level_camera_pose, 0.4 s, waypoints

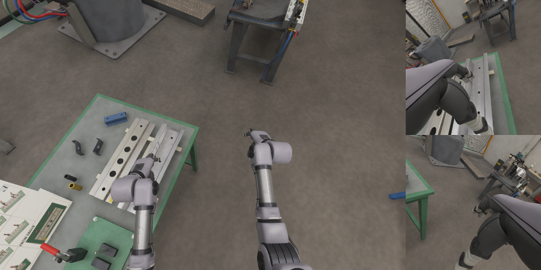R 209 803 335, -14 99 -1, -3 0 100, 96, tips 15 -12 123, 26 105 124, 5 106 125, -11 40 66, -27 37 59. L -200 803 216, 14 99 1, 4 0 -100, 96, tips 15 12 123, 26 -105 124, 5 -106 125, -11 -40 66, -27 -37 59. Base. Head 0 64. Camera 985, 0 90 44, 100 0 0
R552701334486599499497500600096t500500500i500500500m500500500r500500500l500500500 L450701304514599501504500400096t500500500i500500500m500500500r500500500l500500500 B500500500 E500500

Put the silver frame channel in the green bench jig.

L450701304513599501504500400096 B538427639 E501500
